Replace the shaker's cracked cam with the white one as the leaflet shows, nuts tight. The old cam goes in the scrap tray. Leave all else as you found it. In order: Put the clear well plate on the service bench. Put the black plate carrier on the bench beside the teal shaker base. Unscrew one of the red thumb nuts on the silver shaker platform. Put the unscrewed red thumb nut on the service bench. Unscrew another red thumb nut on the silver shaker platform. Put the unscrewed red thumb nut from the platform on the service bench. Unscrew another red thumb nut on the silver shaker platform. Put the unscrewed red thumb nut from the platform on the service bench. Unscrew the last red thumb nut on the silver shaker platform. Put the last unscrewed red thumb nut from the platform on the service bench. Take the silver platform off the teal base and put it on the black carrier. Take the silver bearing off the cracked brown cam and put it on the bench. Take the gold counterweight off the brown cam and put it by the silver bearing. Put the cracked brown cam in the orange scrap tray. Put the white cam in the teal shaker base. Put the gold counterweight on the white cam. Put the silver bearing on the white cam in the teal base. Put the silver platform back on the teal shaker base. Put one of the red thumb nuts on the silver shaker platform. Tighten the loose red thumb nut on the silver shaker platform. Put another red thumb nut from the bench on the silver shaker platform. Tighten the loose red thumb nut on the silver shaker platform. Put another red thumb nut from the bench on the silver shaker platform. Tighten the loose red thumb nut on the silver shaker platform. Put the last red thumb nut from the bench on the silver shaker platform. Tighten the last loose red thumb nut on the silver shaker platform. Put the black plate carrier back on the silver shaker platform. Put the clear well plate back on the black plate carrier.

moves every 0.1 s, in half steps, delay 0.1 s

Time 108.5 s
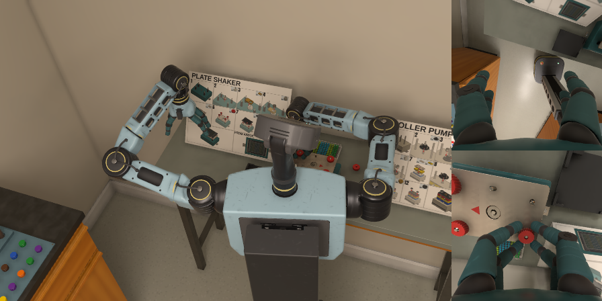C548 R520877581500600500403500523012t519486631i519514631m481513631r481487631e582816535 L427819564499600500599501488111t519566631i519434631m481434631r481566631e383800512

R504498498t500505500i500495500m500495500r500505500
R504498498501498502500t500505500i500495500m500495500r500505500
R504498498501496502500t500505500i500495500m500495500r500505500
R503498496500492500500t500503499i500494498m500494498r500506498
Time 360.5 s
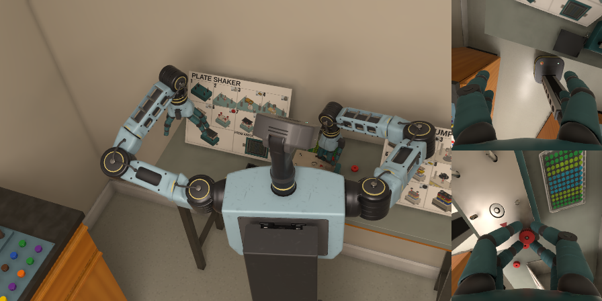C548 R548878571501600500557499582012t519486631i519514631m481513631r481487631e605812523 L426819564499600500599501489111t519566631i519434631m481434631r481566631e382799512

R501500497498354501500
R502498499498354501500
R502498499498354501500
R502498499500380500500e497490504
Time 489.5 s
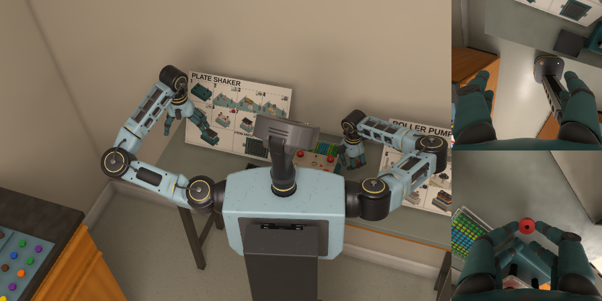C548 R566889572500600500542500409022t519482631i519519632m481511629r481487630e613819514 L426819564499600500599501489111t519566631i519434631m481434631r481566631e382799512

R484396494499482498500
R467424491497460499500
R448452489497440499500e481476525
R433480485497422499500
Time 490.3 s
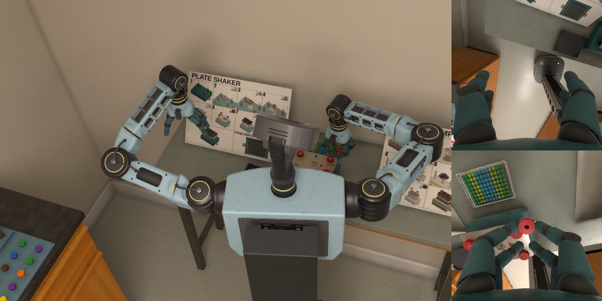C548 R550870569501600499588498453022t519481631i519519631m481511629r481487629e607812521 L426819564499600500599501489111t519566631i519434631m481434631r481566631e382800512

R421504483500404500500
R419504483500406500500
R421504483500406500500
R421502483501406502500
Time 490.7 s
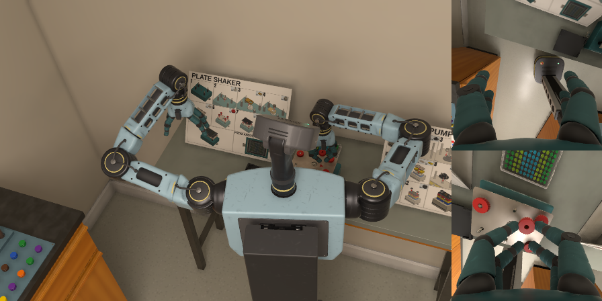C548 R537871567502600500600498508021t519481631i519519631m481510629r481488629e599812528 L426819564499600500599501489111t519566631i519434631m481434631r481566631e382800512

R422502482501406502500
R428504484501414502500
R439506485500428500500
R459508489500450500500
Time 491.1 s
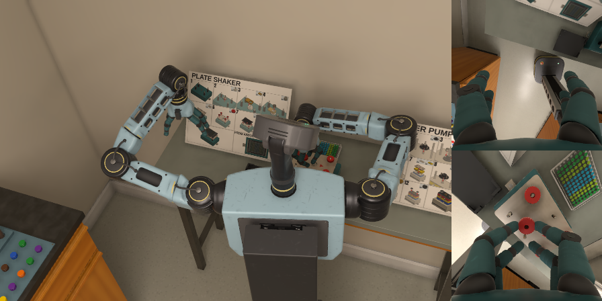C548 R525871565502600501585498553021t519481631i519519631m481510629r481488629e592813531 L426819564499600500599501489111t519566631i519434631m481434631r481566631e382800512

R477508493501470502500
R491506495501486502500
Rt500504499i500493498m500502500r500499500
hold
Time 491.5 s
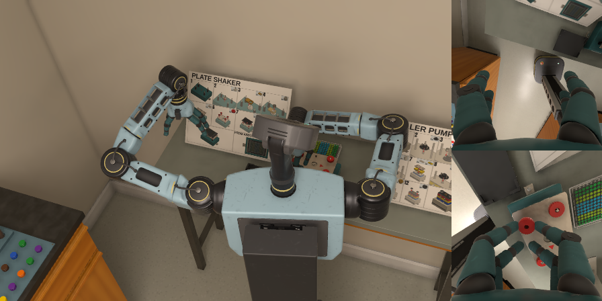C548 R519873564502600502570498571021t519481631i519519631m481510629r481488629e588813533 L426819564499600500599501489111t519566631i519434631m481434631r481566631e382800512

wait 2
R502500499
R504502498
R504504500498500501500
R506506499496500502500
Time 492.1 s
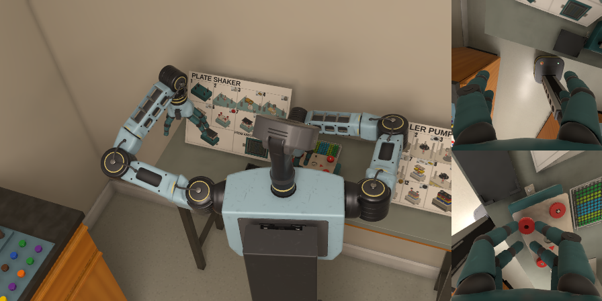C548 R519873564501600502570498572022t519481631i519519631m481512629r481487629e588814533 L426819564499600500599501489111t519566631i519434631m481434631r481566631e382800512

R504506500
R504508498
R502506499
R502506499
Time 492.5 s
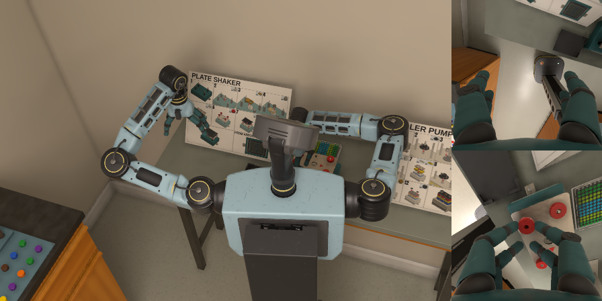C548 R520874564501600500570500572022t519481631i519519631m481512629r481487629e588814533 L426819564499600500599501489111t519566631i519434631m481434631r481566631e382800512

hold
hold
hold
R503504496
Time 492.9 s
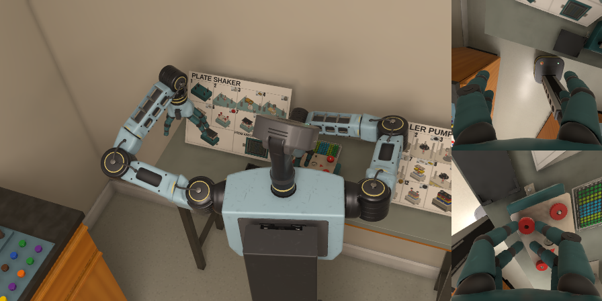C548 R520875565501600500570500572022t519481631i519519631m481512629r481487629e588815533 L426819564499600500599501489111t519566631i519434631m481434631r481566631e382800512

R503508496
R503510496
R501508497
R501506497
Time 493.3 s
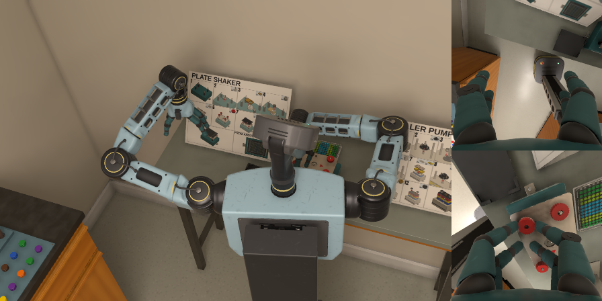C548 R520877565501600500570500572022t519481631i519519631m481512629r481487629e588815533 L426819564499600500599501489111t519566631i519434631m481434631r481566631e382800512

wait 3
Rt500502499i500497499
Rt499500500i500499500
Rt500498500i500502500m500502500r500498500
Rt500496500i500504500m500505500r500495500
Rt500491500i500509500m500512501r500489501
Rt500493500i500507500m500512501r500489501
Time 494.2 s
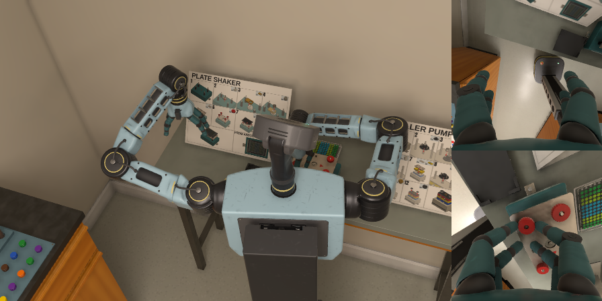C548 R520877565501600500570500572028t518478631i519522631m481515629r481484630e588816533 L426819564499600500599501489111t519566631i519434631m481434631r481566631e382800512

Rt500496500
Rm500505501r500495501
Rm500503501
hold
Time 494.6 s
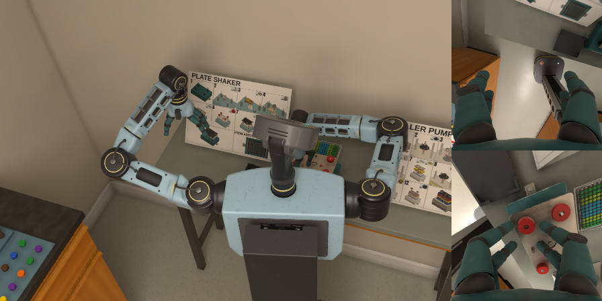C548 R520877564501600500570500572039t518472631i519527632m481525631r481474631e588816533 L426819564499600500599501489111t519566631i519434631m481434631r481566631e382800512

Rr500499500
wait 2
R496498502500494500500t500503499i500496499m500497499r500503499
R490498507500486500500t500506498i500492498m500493498r500507498
R484500512500466500500t500502500i500497500m500498500r500502500
R483500515501446502500t500504499i500494499m500494499r500506499
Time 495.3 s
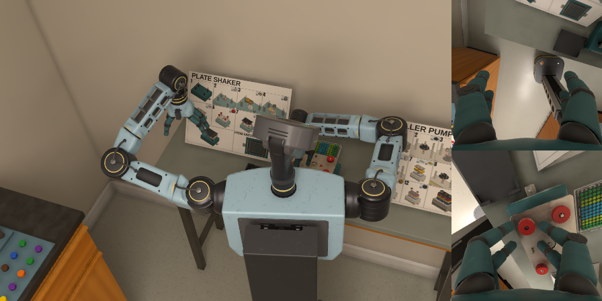C548 R519877565501600500568500574034t518475631i519525631m481524630r481476630e587815533 L426819564499600500599501489111t519566631i519434631m481434631r481566631e382800512

R487500511501414502500t500500501i500499500m500499500r500500501
R494498505501388502500t500504499i500494499m500494499r500505499
R498498501500370500500t500500501i500502501m500502501r500498501
R502498499500362500500
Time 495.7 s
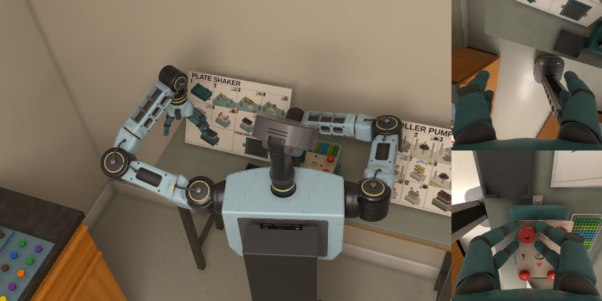C548 R516877568500600500521500598026t518478630i519520630m481519630r481480630e584815535 L426819564499600500599501489111t519566631i519434631m481434631r481566631e382800512

R502498499500358500500e495490503
R502498499501362502500t500499500
R502498499501382502500
R501500497500408500500
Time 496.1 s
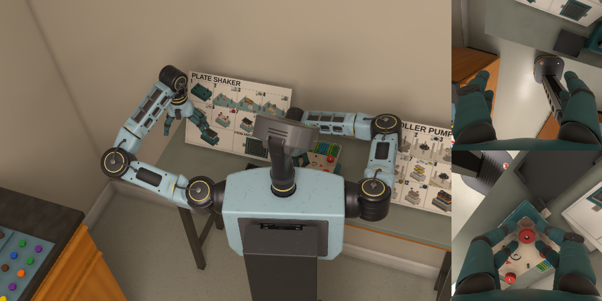C548 R516877568500600500451500587029t518477631i519523631m481522631r481477631e584814535 L426819564499600500599501489111t519566631i519434631m481434631r481566631e382799512

R503500496500444500500
hold
hold
hold
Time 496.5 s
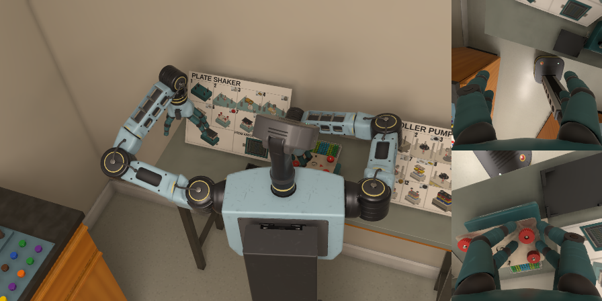C548 R516877568500600500420500560030t518477631i519523631m481522631r481477631e584813535 L426819564499600500599501489111t519566631i519434631m481434631r481566631e382799512

hold
Rt500505500i500495500m500495500r500505500
hold
Rt500505500i500494500m500495500
Rt500505500i500494500m500495500r500505500
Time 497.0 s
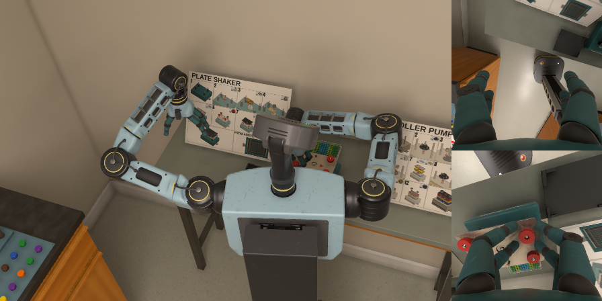C548 R516877568500600500420500560022t518481631i519519631m481519631r481481631e584813535 L426819564499600500599501489111t519566631i519434631m481434631r481566631e382799512

Rt500505500i500494500m500495500r500505500
Rt500505500i500494500m500495500
Rt500505500i500494500m500495500r500505500
Rt500505500i500494500m500495500r500505500
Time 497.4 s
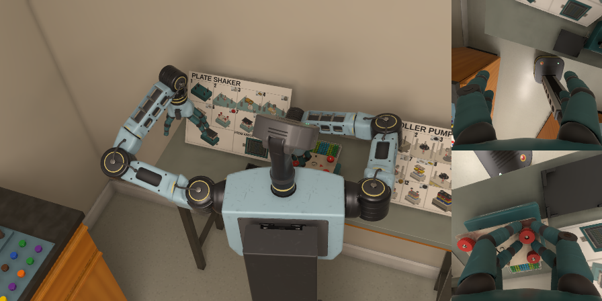C548 R516877568500600500420500560011t518486631i519513631m481514631r481485631e584813535 L426819564499600500599501489111t519566631i519434631m481434631r481566631e382799512

Rt500505500i500494500m500495500
Rt500505500i500494500m500495500r500505500
Rt500505500m500495500r500505500
Rm500495500r500505500
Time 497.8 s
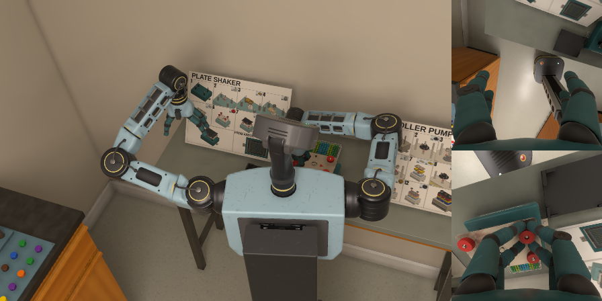C548 R515877568500600500420500560000t518492631i519507632m481508631r481491631e584813535 L426819564499600500599501489111t519566631i519434631m481434631r481566631e382799512

Rt500502499i500496498m500498499r500501499
Rt500517490i500474484m500476485r500524486
Rt500530479i500457463m500459465r500541466
Rt500537468i500452444m500453447r500547448
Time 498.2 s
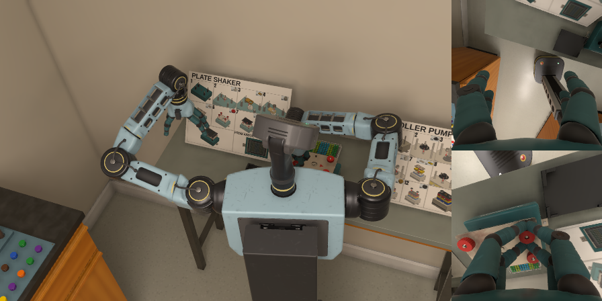C548 R516877568500600500420500560000t519496630i519503630m481503630r481496629e584813535 L426819564499600500599501489111t519566631i519434631m481434631r481566631e382799512

R501498497t500531475i500457455m500458458r500541459
Rt500526481i500461464m500463467r500536468
Rt500525483i500461466m500463469r500535470
R501498497500508500500m500464469
R501500497500518500500i500460464m500462467r500535469
R499502498500540500500t499524483m500462466r500536469
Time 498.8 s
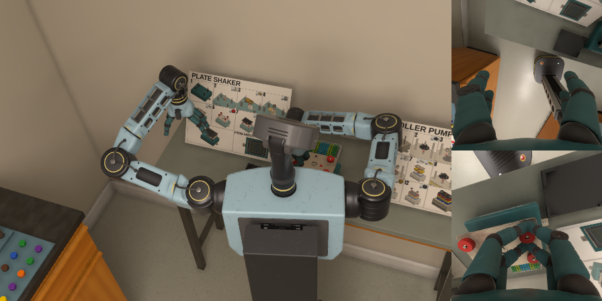C548 R516877568500600500421500562000t519499628i519504631m481504630r481497629e584813535 L426819564499600500599501489111t519566631i519434631m481434631r481566631e382799512

R499502498500564500500i500458461m500461464r500537467
R499502498502596499500t499527479i500455454m500458457r500539462
R499500498502620499500t499530476i500453447m500455451r500541456
R499500498500636500500t499531474i500452443m500454447r500542453
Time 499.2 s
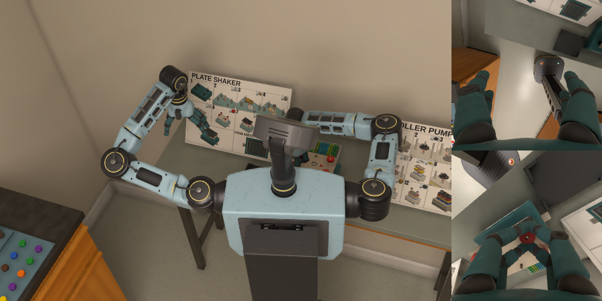C548 R516878568500600500452500588000t519499628i519505632m481504631r481498628e584814535 L426819564499600500599501489111t519566631i519434631m481434631r481566631e382799512

R500500500500642500500
R502500499501644502500
R502500499502646499500
R502500499500646500500
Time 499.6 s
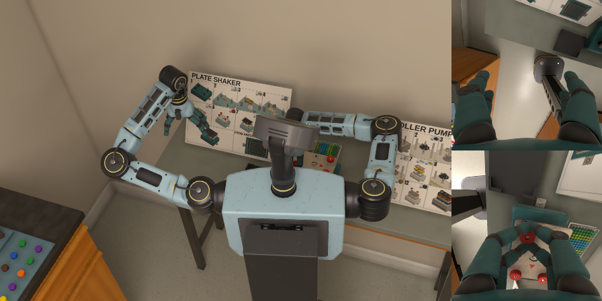C548 R516878568501600500541500591000t519500627i519506633m481505631r481499628e584815535 L426819564499600500599501489111t519566631i519434631m481434631r481566631e382799512

R502500499500646500500i500451442m500453445e498500501
R502500499500644500500
R502498499502644499500
R504500498502644499500
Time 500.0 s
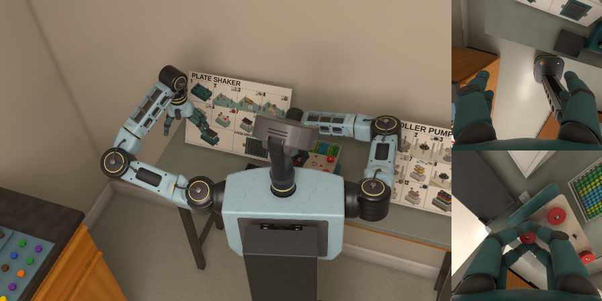C548 R516878567501600499592500539000t519500627i519506633m481506632r481499628e584816535 L426819564499600500599501489111t519566631i519434631m481434631r481566631e382799512

R504500498502642499500
R504500498500642500500
R504500498500644500500
R503500496500644500500
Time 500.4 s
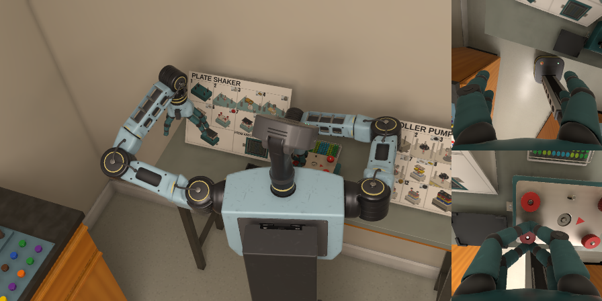C548 R516878567500600499591499458000t519500627i519506633m481506632r481499628e584817534 L426819564499600500599501489111t519566631i519434631m481434631r481566631e382799512

R503500496500644500500
R503500496500644500500
R502498495500644500500
R502498495500644500500
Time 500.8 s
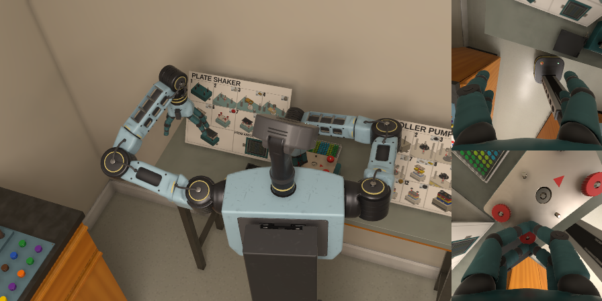C548 R515878567500600499528499404000t519500627i519506633m481506632r481499628e584818534 L426819564499600500599501489111t519566631i519434631m481434631r481566631e382799512

R502500495500644500500
R500500496500642500500
R500498496500642500500
R500498496500644500500
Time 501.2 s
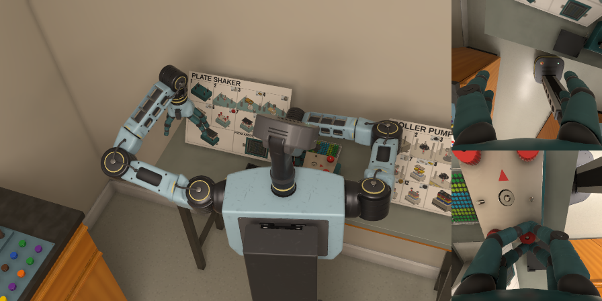C548 R515878568499600500447499415000t519500627i519506633m481506632r481499628e584820534 L426819564499600500599501489111t519566631i519434631m481434631r481566631e382799512

R500498496500644500500
R500498496500644500500
R500498496500636500500
R498498496500596500500
